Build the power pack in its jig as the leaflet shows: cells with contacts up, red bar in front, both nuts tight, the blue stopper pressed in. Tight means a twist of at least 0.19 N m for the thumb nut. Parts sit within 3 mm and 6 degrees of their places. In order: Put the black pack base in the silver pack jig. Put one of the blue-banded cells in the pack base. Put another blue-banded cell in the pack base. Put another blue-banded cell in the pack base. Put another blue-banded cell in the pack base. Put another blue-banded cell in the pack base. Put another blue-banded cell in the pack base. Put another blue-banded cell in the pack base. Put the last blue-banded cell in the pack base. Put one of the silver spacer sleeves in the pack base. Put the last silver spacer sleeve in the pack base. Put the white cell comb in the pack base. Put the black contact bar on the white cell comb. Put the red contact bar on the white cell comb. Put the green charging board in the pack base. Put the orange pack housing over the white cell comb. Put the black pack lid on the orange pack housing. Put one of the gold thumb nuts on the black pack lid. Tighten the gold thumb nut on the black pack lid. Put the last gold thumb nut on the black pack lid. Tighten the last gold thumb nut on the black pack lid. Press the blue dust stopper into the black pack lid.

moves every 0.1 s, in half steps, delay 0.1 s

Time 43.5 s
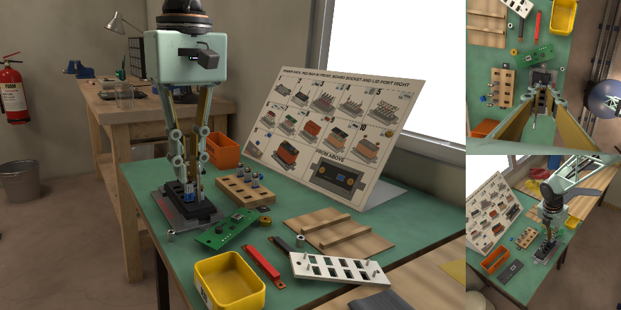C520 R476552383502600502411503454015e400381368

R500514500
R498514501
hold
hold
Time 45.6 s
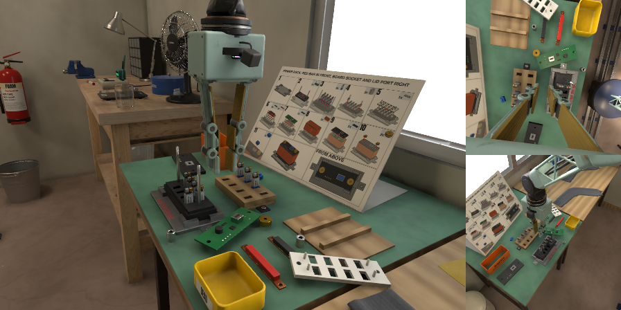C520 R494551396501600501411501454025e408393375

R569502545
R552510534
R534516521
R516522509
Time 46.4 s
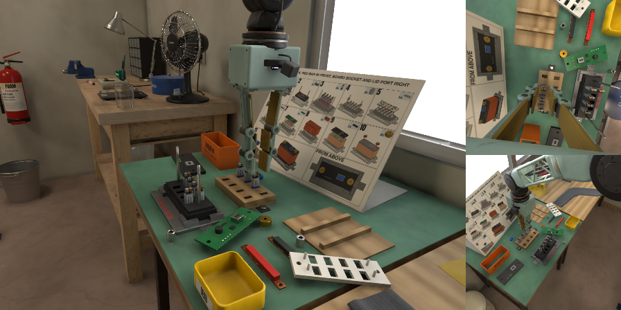C520 R511557406502600501411502454025e417409381

hold
hold
R500500500
R500502500500500500483
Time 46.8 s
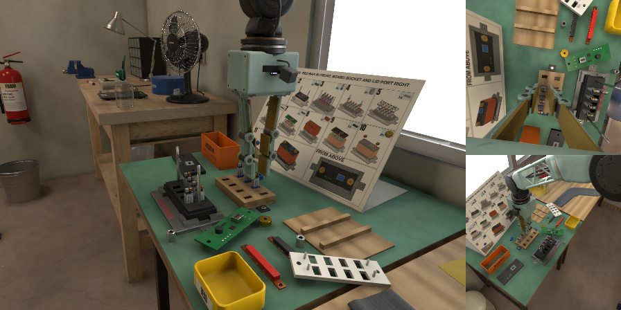C520 R510558406502600502411503454025e417410381

hold
hold
hold
hold
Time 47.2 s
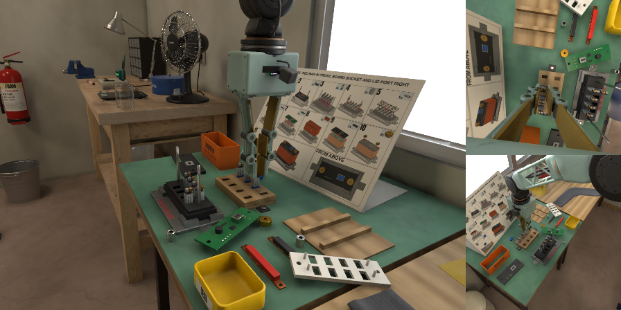C520 R510559406502600502411503454015e417410381

hold
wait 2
R502482499
R503466501
R500450500
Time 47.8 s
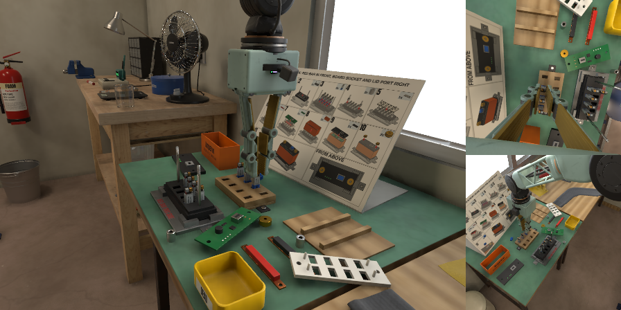C520 R511556406503600502411503454015e417409381

R498448501
R493448499
R486450496
R462470484
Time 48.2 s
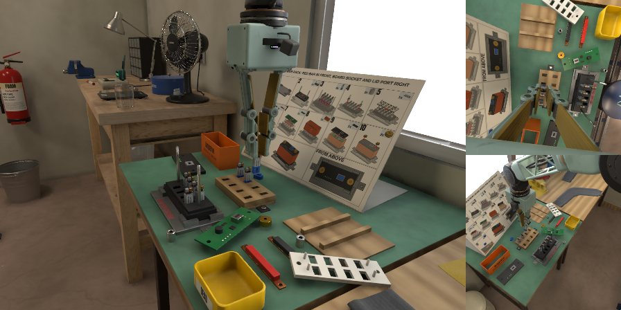C520 R510545406503600502411503454015e413403380

R437490470
R418502460
R409504453
R407502452
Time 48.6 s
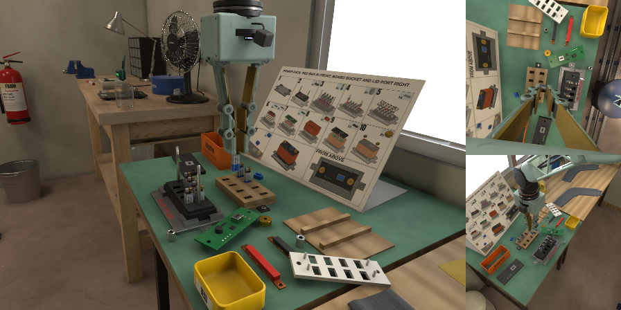C520 R496543399504600502411505454015e406391376

R409498453
R419498459
R435500467
R456510478
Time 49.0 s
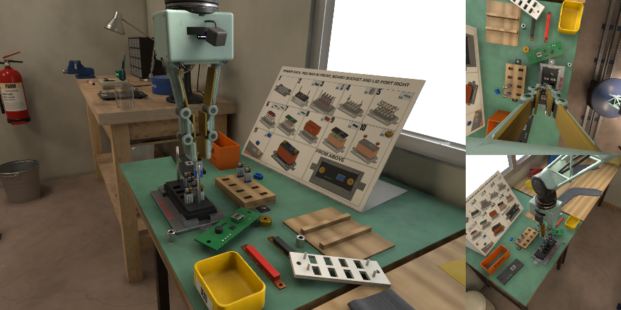C520 R478543390505600502411505454015e396378371

R476518488
R491526496
R496528497
R502528499
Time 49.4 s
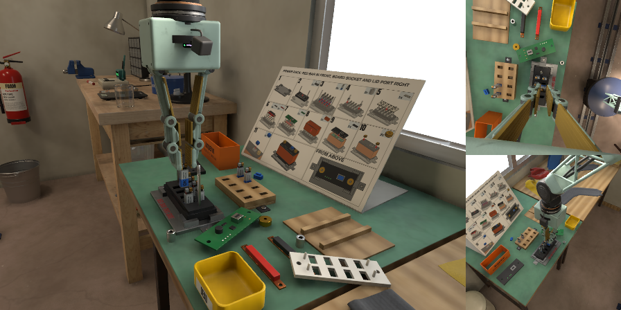C520 R473547388502600502411503454015e396377370

R501526502
R501516502
hold
hold
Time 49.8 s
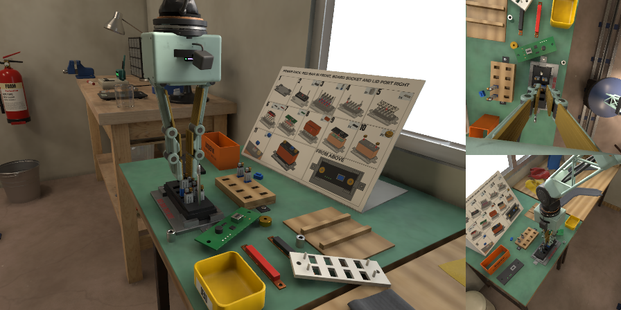C520 R473552388502600502411502454015e398380371

hold
R499506498
R499510498
R500514500
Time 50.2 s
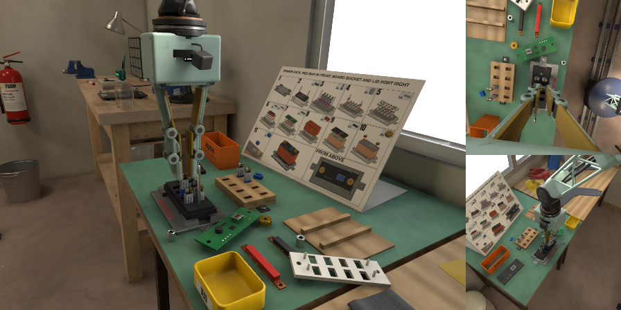C520 R473552388502600502411503454015e398380371

R500514500
hold
hold
R498500501
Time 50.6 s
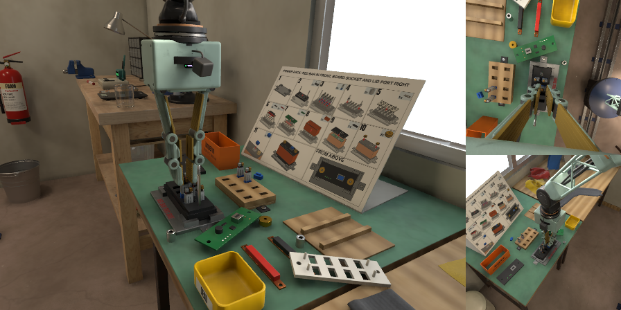C520 R473555388502600502411503454015e400382371

hold
hold
R500500500
R500500500502500499514
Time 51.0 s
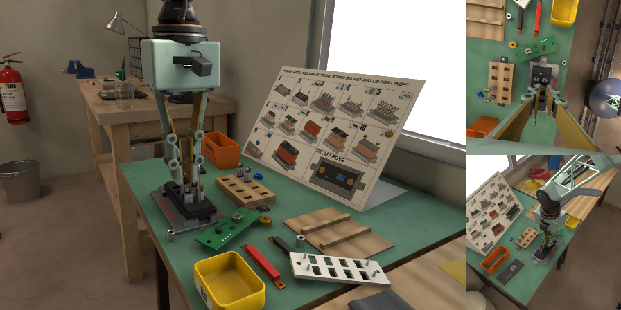C520 R473555388503600501411503454015e399381371

R500500500502500499510
hold
hold
hold
hold
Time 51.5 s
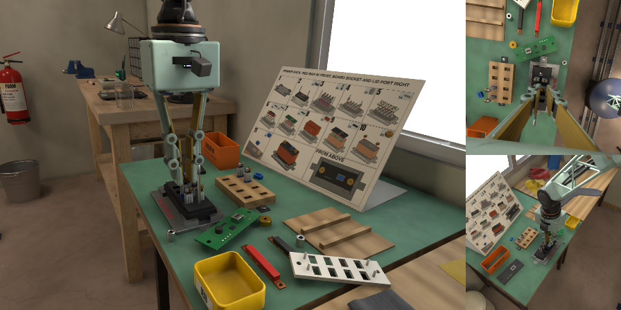C520 R473555388503600502411503454015e399381371

hold
hold
hold
hold
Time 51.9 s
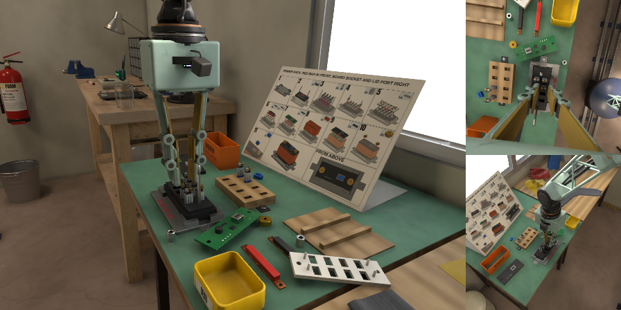C520 R473555388503600502411503454025e399381371

R503486501
R510474506
R530474522
R553490540
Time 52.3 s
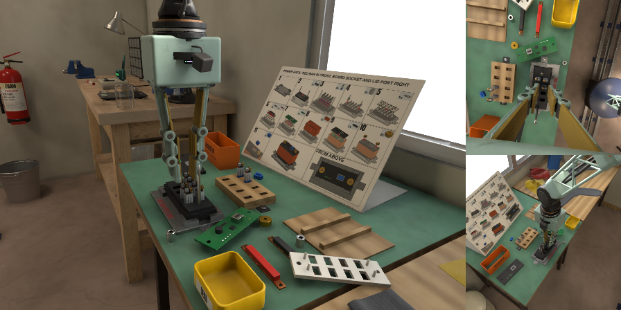C520 R474552388503600502411504454025e398380371

R571502553
R578504561
R581504563
R579504562
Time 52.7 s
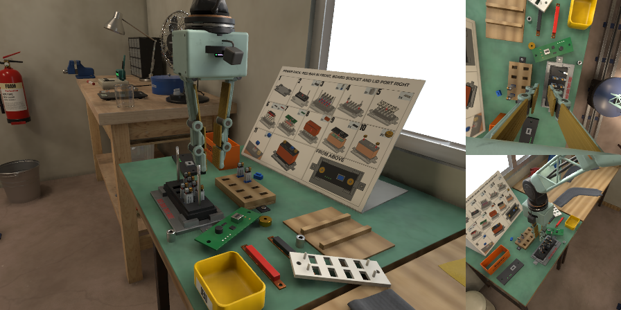C520 R487550398502600502411502454025e404388376

R572502554
R563502550
R548508538
R532516526
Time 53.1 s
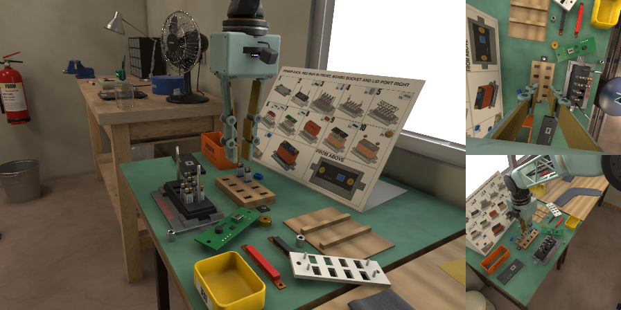C520 R502551410501600501411501454025e411401383

R516524512
R507528505
R501528502
R500526500
